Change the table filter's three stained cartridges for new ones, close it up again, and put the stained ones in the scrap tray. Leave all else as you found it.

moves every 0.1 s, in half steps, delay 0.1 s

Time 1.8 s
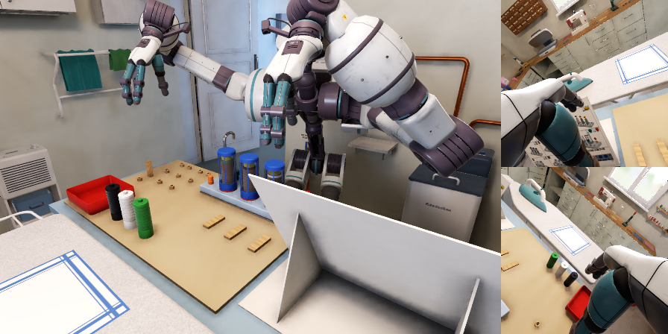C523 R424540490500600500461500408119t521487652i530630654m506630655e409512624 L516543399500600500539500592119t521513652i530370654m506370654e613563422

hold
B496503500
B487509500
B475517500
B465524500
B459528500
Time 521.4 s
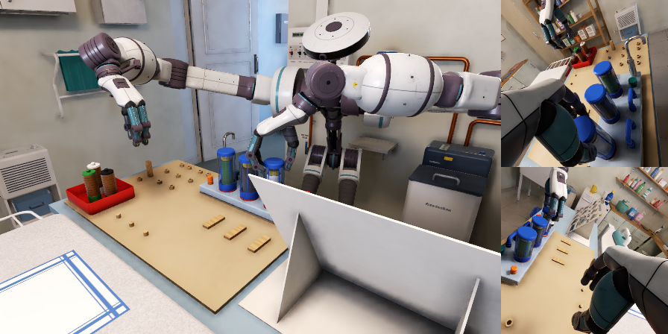C523 R419564462500600500563500422055t521521653i530596655m506595655e421535586 L515581443500600500600500496048t522478653i531410654m505410654e654539443

Lt500501500i500499500m500499500
hold
Lt499500500i500500499m500499500
Lt500501500i500499500m500499500
Lt500504500i500495500m500495500
Lt500507499i499491500m500491500
Lt499504500i499493500
Li499497500
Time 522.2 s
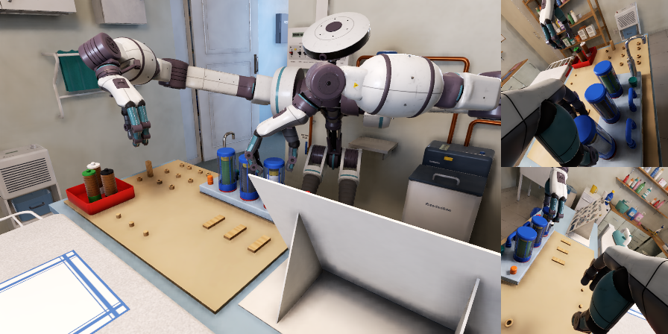C523 R419564462500600500563500422055t521521653i530596655m506595655e421535586 L515581443500600501600500496063t522485653i531401654m505402654e654539443

Lt500499500
hold
L498500499500494500500t500499500
L499498497500480500500
L501498498498464499500
L500498500498448499500
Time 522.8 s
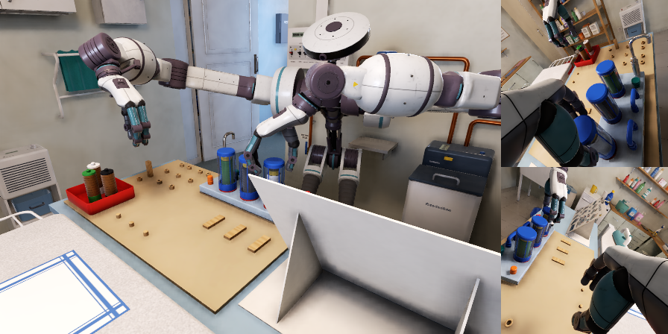C523 R419565462500600500563500422055t521521653i530596655m506595655e421535586 L515581443500600501600500503064t521484653i530400654m505400654e654538443

L499500502500436500500
L499500502500430500500e484482502
L499500502498424499500e469514491
L498502499498418499500
L498502499498412499500
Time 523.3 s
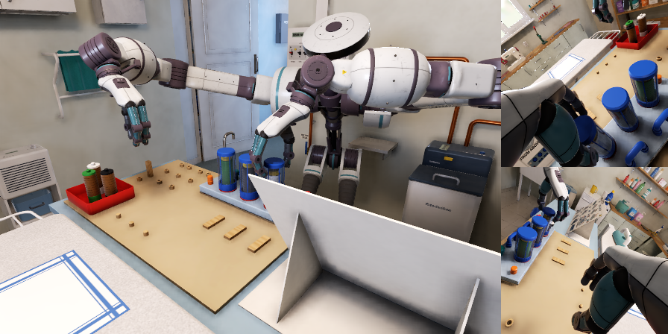C523 R419564462500600500563500422055t521521653i530596655m506595655e421535586 L515581443500600501580499560064t521484653i530400654m505400654e652533444

L499498502496410498500
L498498504497410497500e410456508
L497500501499408497500e403442518
L498500499499408497500e403450520
L500502500498410495500e401456523
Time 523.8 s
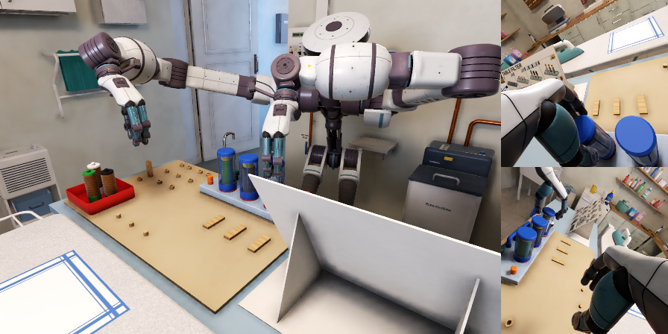C523 R419564462500600500563500422055t521521653i530596655m506595655e421535586 L515581443498600501508499600064t521484653i530400654m505400654e632523445

L499500502498410495500e403440535
L498500504500410496500e408424548
L499498502499410497500e415446542
L499498502499408497500e422472535
L500502500502414496500e432478532
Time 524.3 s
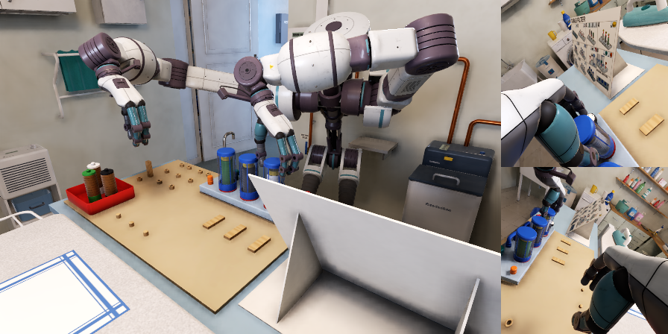C523 R419564462500600500563500422055t521521653i530596655m506595655e421535586 L515581443498600499430499572064t521484653i530400654m505400654e608509454

L499502497502436496500e450472531
L498498499501462498500e468472525
L499500502501482498500e483486515
Le493496506
L500500500
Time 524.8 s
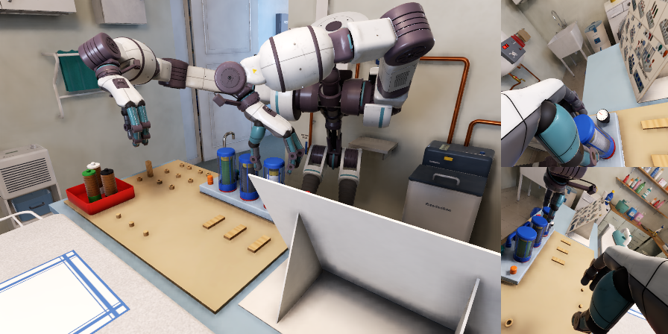C523 R419564462500600500563500422055t521521653i530596655m506595655e421535586 L515581443500600499404500528064t521484653i530400654m505400654e597503461

Lt500498500i500502500m501502500
Lt500495500i500505500m501504500
Li500505500m500504500
Lt500496500i500505500m500504500
Lt500496500i500505500m500504500
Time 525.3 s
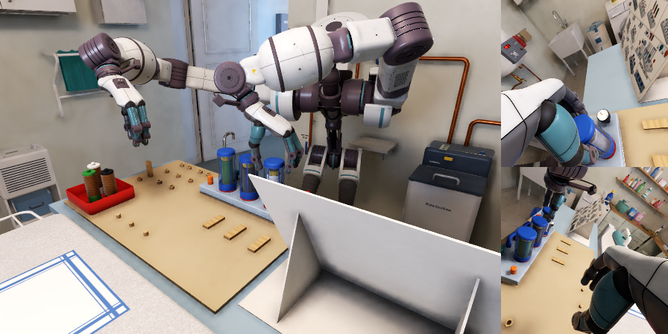C523 R419564462500600500563500422055t521521653i530596655m506595655e421535586 L515581443500600499404501528057t522480653i530404655m506403654e597503461

Lt500496500i500501500m500504500
Lt500496500i500499500m500504501
Lt500501500m500504501
Lt500495499i500505499m500501499
Lt501484497i500512498m500504498
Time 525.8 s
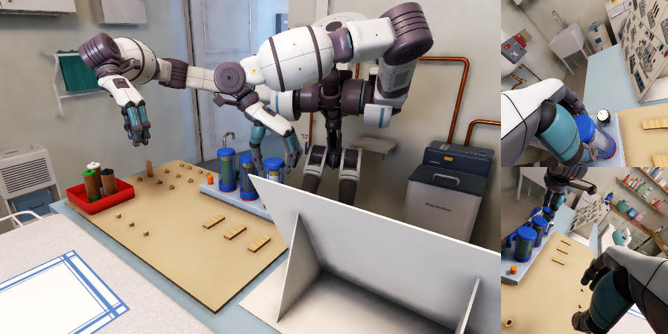C523 R419564462500600500563500422055t521521653i530596655m506595655e421535586 L515581443500600499404501528050t522477653i530406654m506408654e597503461

Lt502473494i500518497m500507497
Lt502472494i499518497m500509498
L500500500500502500500t502472494i499519497m500510498
L502500501502508501500i499519496
L502500501502516501500
L500500500500524500500
L499500502499534502500
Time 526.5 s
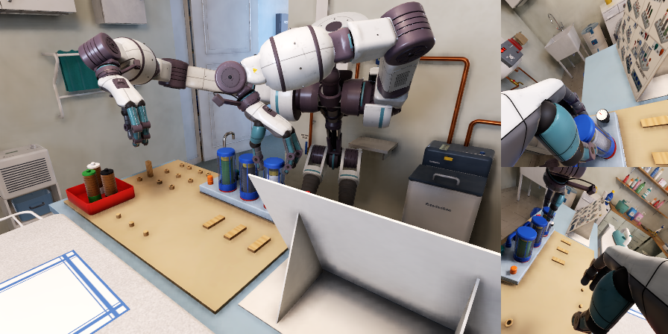C523 R419564462500600500563500422055t521521653i530596655m506595655e421535586 L515581443500600500406500534047t522476653i530408654m505409654e598503461

L499500502499544502500
L500500500500550500500e533486499
L500500500500556500500e538484498
L500500500499560502500e548488494
L500500500499560502500e554492490
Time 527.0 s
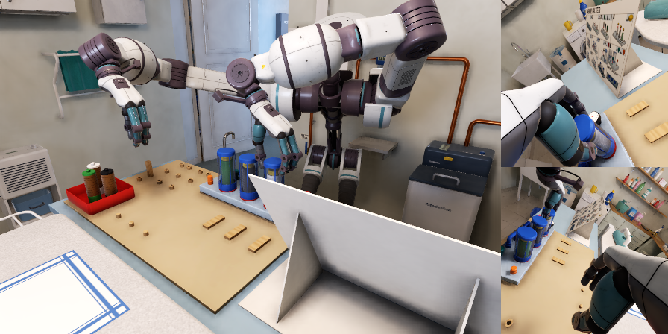C523 R419564462500600500563500422055t521521653i530596655m506595655e421535586 L515581443501600500428500570047t522475653i530408654m505409654e605500460

L502500501500560500500e557498489
L502500501502560501500e564524473
L502500501501560503500e571540465
L503500499501562503500e573554461
L503500499499562502500e572560463
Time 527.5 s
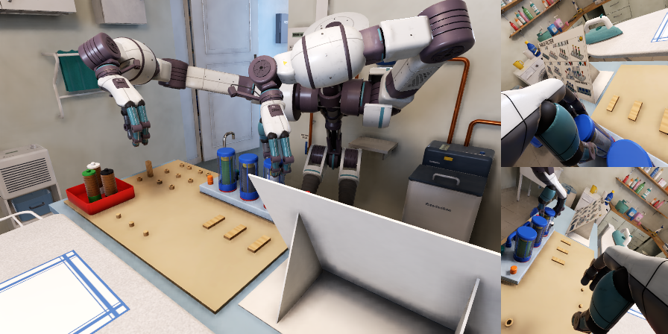C523 R419564462500600500563499422055t521521653i530596655m506595655e421535586 L515581443500600500478500598047t522476653i530408654m505409654e620503455

L503502497501560503500e571546476
L503502497502560501500t500472493m501508497e570532484
L503500497502560501500e568530488
L502500496501560503500e567532489
L502500496501560503500e563536490
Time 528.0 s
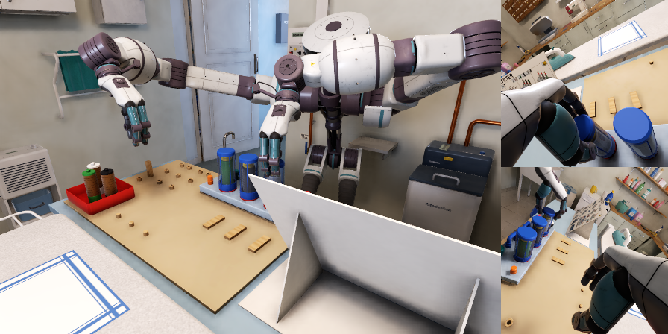C523 R419564462500600499563499422055t521521653i530596655m506595655e421535586 L515581443501600500536500593047t522476653i530408654m505409654e638514449

L502500494502562501500e558538492
L502500496502562501500e553538492
L502500496501560503500e544540493
L502500496504560502500e534540492
L500500496504560502500e525542491
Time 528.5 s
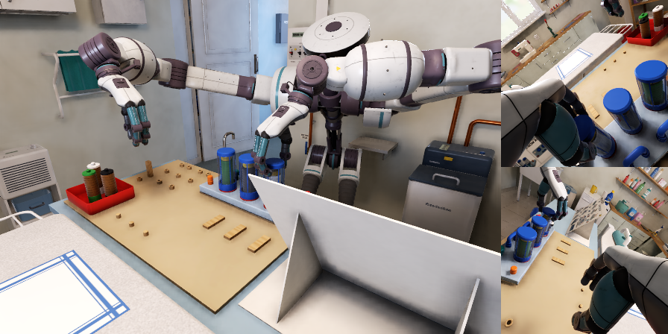C523 R419564462500600499563499422055t521521653i530596655m506595655e421535586 L515582443501600499581500558047t522476653i530408654m505409654e652523447

L500500496502556501500
L500498496502552501500
L500500496502544501500
L498500495502536501500
L498500495502526501500e493518495
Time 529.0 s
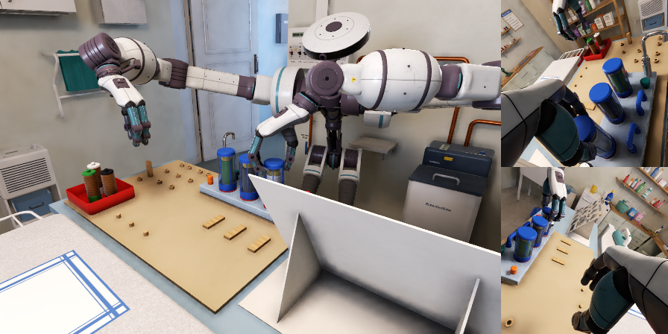C523 R419564462500600500563500422055t521521653i530596655m506595655e421535586 L516582443500600499599500511047t522476653i530408654m505409654e655534444

L498500495502518501500
L497500497
L497500497503502499500t498472493m501508498
hold
hold
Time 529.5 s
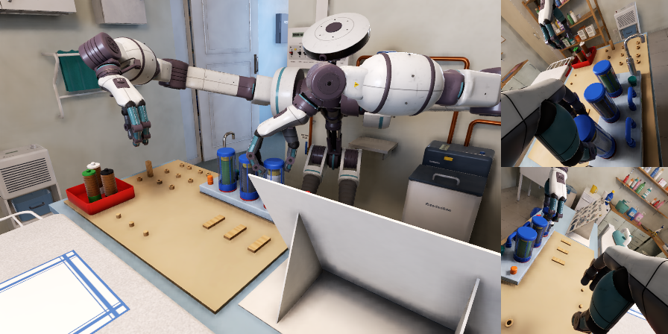C523 R419564462500600500563500422055t521521653i530596655m506595655e421535586 L516582443500600500600500496047t522476653i530408654m505409654e654537443

Lt499480496i500513498m501506499
Lt500494499i500504499m500502499
Lt501500500i500499500m499500500
Lt500501500m500499500
Li499499500
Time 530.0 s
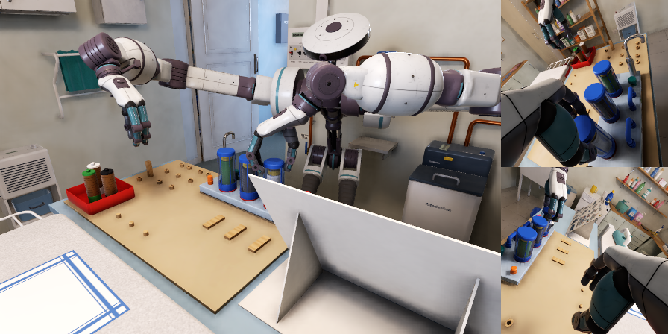C523 R419564462500600500563500422055t521521653i530596655m506595655e421535586 L515582443500600500600500496049t522478653i531408654m505409654e654537443

Li499499500m500498500
Lt499502500i500496500m500496500
Lt499506500i500492500m500493500
Lt499507499
Lt499504499i500497500
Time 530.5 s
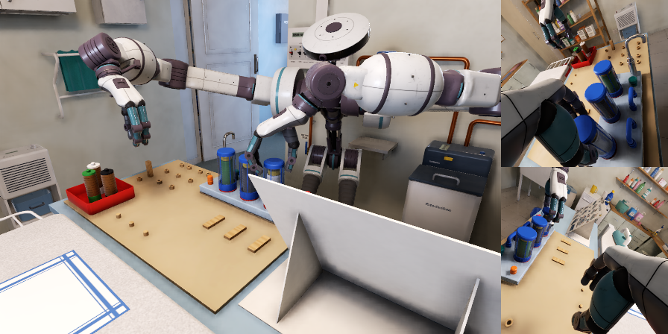C523 R419564462500600500563500422055t521521653i530596655m506595655e421535586 L515582443500600500600500496060t522483653i530401654m506403654e654537443

Lt500501500
Lt500499500i500501500m500499500
L500500500500496500500
L500500500500486500500t500499500
L500500500500470500500
L500500500500454500500
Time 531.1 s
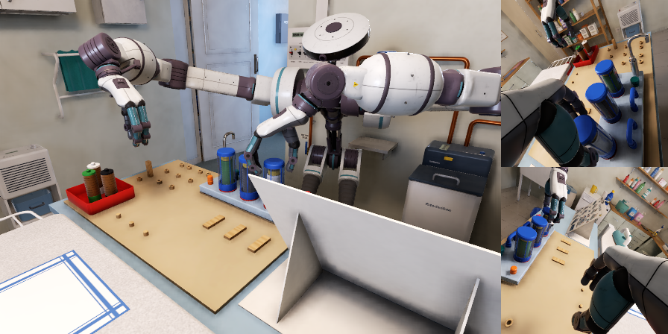C523 R419564462500600500563500422055t521521653i530596655m506595655e421535586 L515582443500600500600500501064t521484653i530400654m506400654e654536443

L500500500500442500500e501448513
L499500502498432499500e491464507
L499500502498428499500e476506494
L500502500498424499500e463512491
L498502499498416499500e444482498
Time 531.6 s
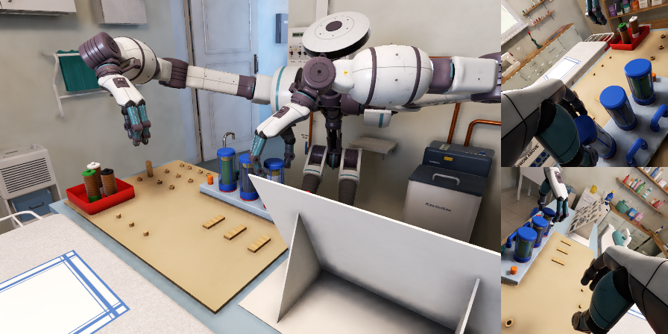C523 R419564462500600500563499422055t521521653i530596655m506595655e421535586 L515581443500600501584500554064t521484653i530400654m506400654e653529445

L497498501498410499500e426456506
L498500504499408497500e414456507
L498496504497410497500e404454512
L499500502497410497500e401450519
L498500499499408497500e400458521
